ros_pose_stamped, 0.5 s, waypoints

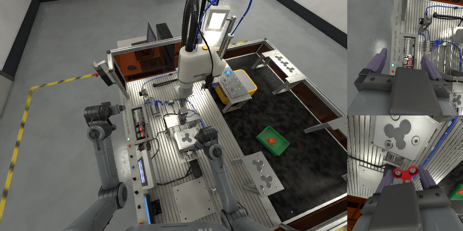R 365 -169 238, 0 0 -100, 76 -65 0, 70. L 564 336 364, 56 9 -82, 17 -99 0, 94. Base. Camera 221 -2 977, 42 -2 -91, -4 -100 0
right_pose: {position: {x: 0.3648, y: -0.1690, z: 0.2379}, orientation: {x: 0.908, y: 0.419, z: -0.001, w: 0.000}}
right_gripper: {position: 0.0697}
left_pose: {position: {x: 0.5635, y: 0.3364, z: 0.3643}, orientation: {x: -0.951, y: -0.082, z: -0.299, w: 0.024}}
left_gripper: {position: 0.0940}
base: {forward: 0.0000, left: 0.0000, turn_left: 0.000}

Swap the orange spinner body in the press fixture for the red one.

right_pose: {position: {x: 0.4034, y: -0.1216, z: 0.2209}, orientation: {x: 0.908, y: 0.419, z: -0.001, w: 0.000}}
right_gripper: {position: 0.0599}
left_pose: {position: {x: 0.5633, y: 0.3365, z: 0.3645}, orientation: {x: -0.951, y: -0.082, z: -0.299, w: 0.024}}
